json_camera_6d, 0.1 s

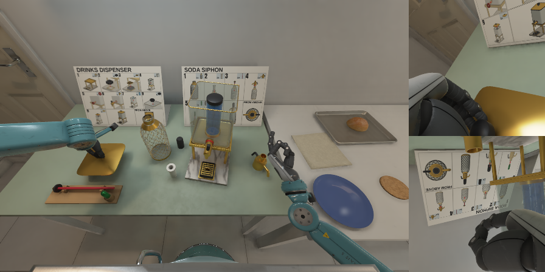R 278 7 489, 43 -90 4, -71 -31 63, 0, tips 33 78 94, 29 110 121, 5 40 64. L -425 69 609, 1 65 76, 87 38 -33, 24, tips 15 -26 124, 21 -65 126, 4 -65 125. Base. Head 0 50. Camera 1370, 0 -64 -77
{"right": {"position": [0.278, 0.007, 0.489], "rotation": [0.554, 0.303, 0.776, -0.711, -0.314, 0.630], "gripper": 0.000, "thumb": [0.033, 0.078, 0.094], "index": [0.029, 0.110, 0.121], "middle": [0.005, 0.040, 0.064]}, "left": {"position": [-0.425, 0.069, 0.609], "rotation": [0.498, -0.663, 0.559, 0.867, 0.377, -0.325], "gripper": 0.024, "thumb": [0.015, -0.026, 0.124], "index": [0.021, -0.065, 0.126], "middle": [0.004, -0.065, 0.125]}, "base": [0.000, 0.000, 0.000], "head": [0.000, 0.874]}

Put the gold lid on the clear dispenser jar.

{"right": {"position": [0.278, 0.007, 0.489], "rotation": [0.554, 0.303, 0.776, -0.711, -0.314, 0.630], "gripper": 0.000, "thumb": [0.033, 0.078, 0.094], "index": [0.029, 0.110, 0.121], "middle": [0.005, 0.040, 0.064]}, "left": {"position": [-0.418, 0.054, 0.594], "rotation": [0.543, -0.642, 0.541, 0.840, 0.411, -0.354], "gripper": 0.009, "thumb": [0.016, -0.044, 0.119], "index": [0.021, -0.052, 0.122], "middle": [0.004, -0.059, 0.123]}, "base": [0.000, 0.000, 0.000], "head": [0.000, 0.874]}
